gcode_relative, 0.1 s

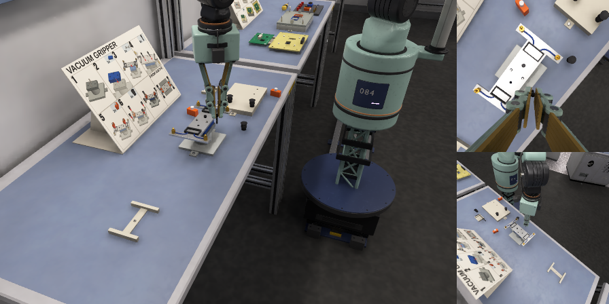R 748 -436 141, 0 0 -100, -50 86 0, 7. Base. Camera 1628 -59 682, -75 -29 -59, -36 93 0

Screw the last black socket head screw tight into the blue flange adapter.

G91 G1 X2.0 Y-5.2 Z2.7 A0.1 B0.1 C8.0 S0.3
